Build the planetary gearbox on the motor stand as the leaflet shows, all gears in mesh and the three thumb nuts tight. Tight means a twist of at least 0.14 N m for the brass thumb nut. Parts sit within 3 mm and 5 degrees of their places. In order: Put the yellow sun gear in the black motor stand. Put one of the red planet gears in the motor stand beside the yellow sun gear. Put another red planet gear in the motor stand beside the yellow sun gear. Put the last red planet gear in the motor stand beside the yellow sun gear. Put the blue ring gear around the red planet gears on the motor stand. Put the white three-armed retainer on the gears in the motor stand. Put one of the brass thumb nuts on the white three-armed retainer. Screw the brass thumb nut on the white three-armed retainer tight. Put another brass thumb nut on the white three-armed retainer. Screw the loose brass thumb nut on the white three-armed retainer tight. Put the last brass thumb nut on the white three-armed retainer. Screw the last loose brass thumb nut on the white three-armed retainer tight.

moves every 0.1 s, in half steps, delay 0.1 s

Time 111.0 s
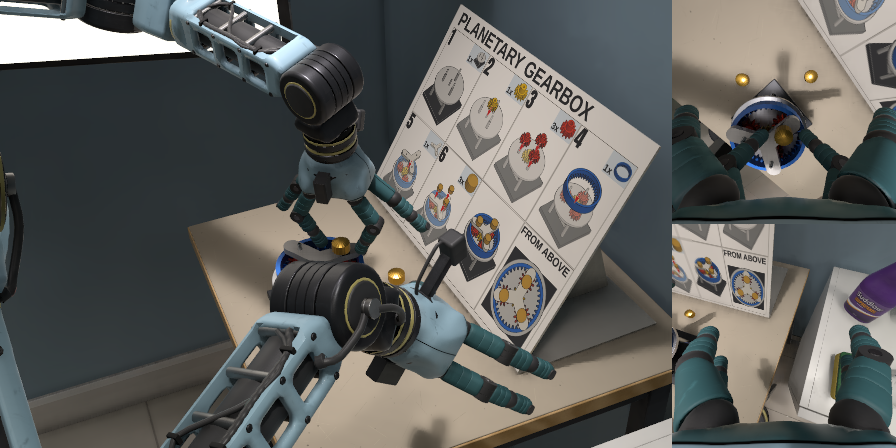C537 R523651401557568546563500423112t519426627i519575627m481574627r481426627e449618313 L493664467505599515595500470112t519592615i519411617m481474631r481526631e429596504

L479500498492362500500i500498498
L478502496491350498500
L479502491493346498500i500499499
L480500489495346497500
L483500484498346499500e490524495
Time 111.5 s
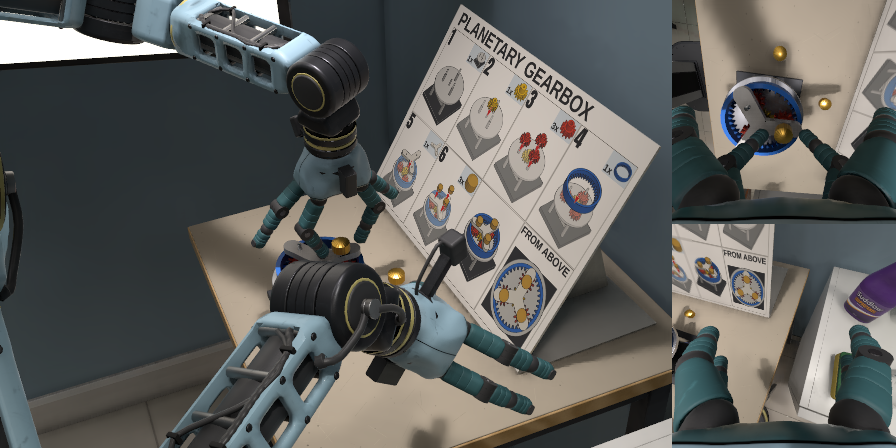C537 R523651401557568546563500423112t519426627i519575627m481574627r481426627e449617313 L489665467495600508583500556112t519592615i519409615m481474631r481526631e427601503

L486500481498346501500
L491500477498344501500
L498500478500344500500
L502500479500344500500
L507500479500344500500
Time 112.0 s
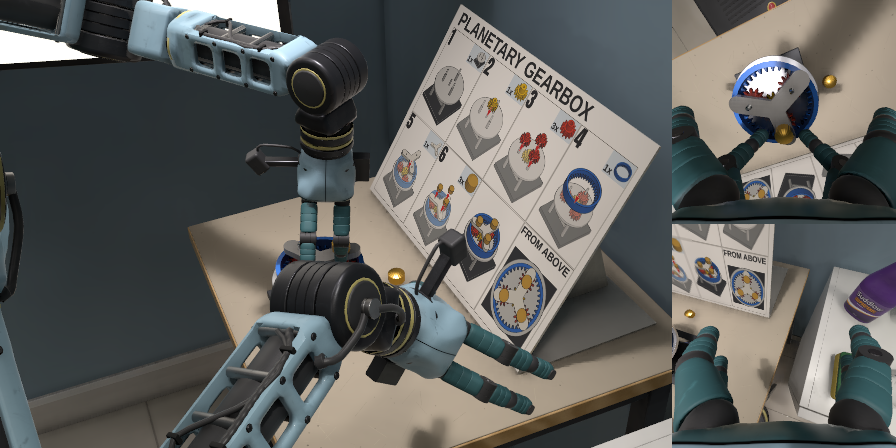C537 R523651401557568546563500423112t519426627i519575627m481574627r481426627e449618313 L488665463491600499490501599112t519592615i519408615m481474631r481526631e425606501

L510498483498346501500
L513500486498346501500
L516498491500346500500
L519498495499344498500e491524482
L520498498499344498500e491522482
